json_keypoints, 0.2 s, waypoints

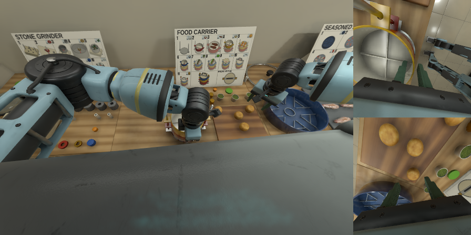R 453 -429 91, 14 -16 -98, 77 64 0, 63. L 326 -75 95, 1 1 -100, -100 5 -1, 27. Base. Head -6 60. Camera 149 -7 555, 49 -5 -87, -10 -99 0
{"right": {"points": [436.3, -410.3, 208.6, 420.8, -456.2, 91.2, 484.7, -402.6, 91.4]}, "left": {"points": [325.0, -75.2, 215.0, 302.2, -73.4, 94.8, 349.6, -75.7, 95.1]}, "base": [0.0, 0.0, 0.000], "head": [-0.101, 1.051]}

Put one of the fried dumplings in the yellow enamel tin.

{"right": {"points": [436.3, -410.3, 208.8, 420.8, -456.1, 91.3, 484.7, -402.6, 91.6]}, "left": {"points": [324.0, -75.1, 226.0, 301.2, -73.3, 105.8, 348.6, -75.6, 106.1]}, "base": [0.0, 0.2, 0.000], "head": [-0.099, 1.050]}
